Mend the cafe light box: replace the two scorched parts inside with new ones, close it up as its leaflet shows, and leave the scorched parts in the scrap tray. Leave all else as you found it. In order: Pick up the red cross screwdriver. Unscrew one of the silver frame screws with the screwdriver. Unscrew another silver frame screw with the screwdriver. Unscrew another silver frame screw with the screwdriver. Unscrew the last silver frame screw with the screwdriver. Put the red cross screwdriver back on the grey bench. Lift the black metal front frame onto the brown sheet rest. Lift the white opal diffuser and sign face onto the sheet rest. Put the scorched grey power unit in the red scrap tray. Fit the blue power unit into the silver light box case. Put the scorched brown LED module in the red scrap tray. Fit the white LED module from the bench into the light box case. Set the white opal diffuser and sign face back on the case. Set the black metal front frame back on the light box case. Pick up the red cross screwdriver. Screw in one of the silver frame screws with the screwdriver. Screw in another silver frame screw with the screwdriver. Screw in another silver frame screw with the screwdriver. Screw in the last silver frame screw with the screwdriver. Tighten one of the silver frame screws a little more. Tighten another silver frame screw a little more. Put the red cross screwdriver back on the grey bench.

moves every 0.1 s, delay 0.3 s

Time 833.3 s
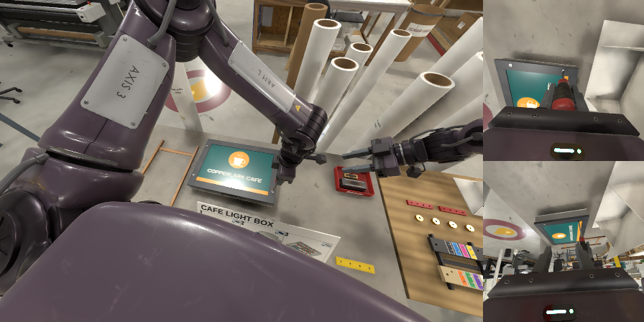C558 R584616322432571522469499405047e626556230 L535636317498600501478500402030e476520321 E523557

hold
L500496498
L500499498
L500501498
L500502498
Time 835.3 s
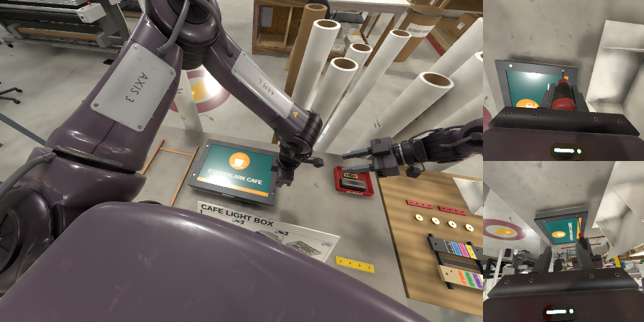C558 R585617322432570522469499405047e625556231 L535642318499600500477500403030e477524323 E523557

L498499500500498499500
hold
L499498499
L499497499
hold
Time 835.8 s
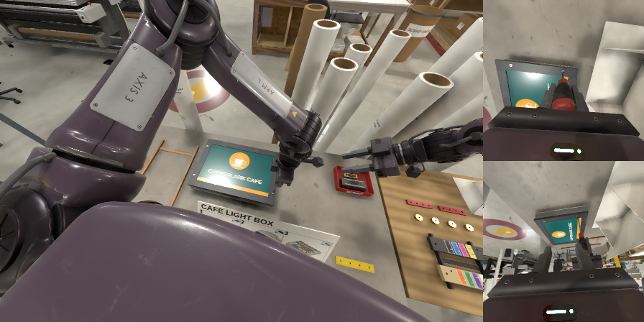C558 R585617322432570522469499405047e625556231 L535642318500600500479500402030e476524323 E523557

L498497499
L498496500
hold
L499499499
hold
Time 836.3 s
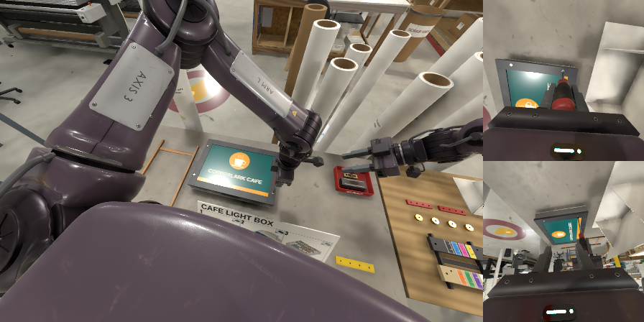C558 R585617322432570522469499405047e625556232 L535641318500600500479500402030e476523323 E523557

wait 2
L498497499
L498495499
L498494499
L498494500
L499491500
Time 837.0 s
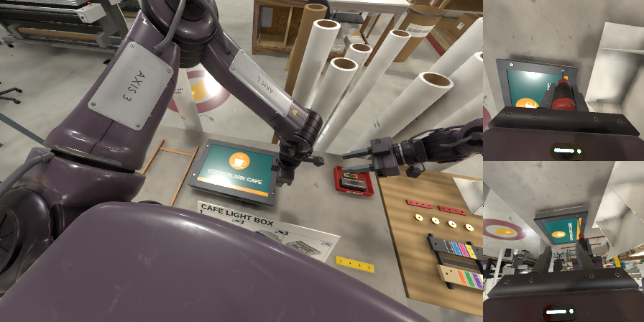C558 R585617322432570522469499405047e625556232 L535640318500600500479500402030e476522323 E523557

L499490500
L498493500
hold
hold
hold
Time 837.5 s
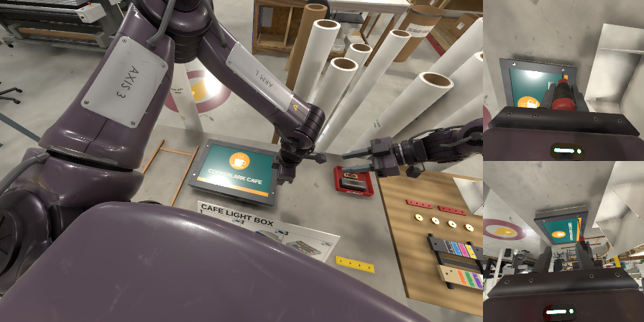C558 R585617322432570522469499405047e625556232 L535636318500600500479500402030e474520322 E523557

L498499500500495500500
L498498501499490499500
L498497502498484498500
L497496502498477497500
L496495503498469495500
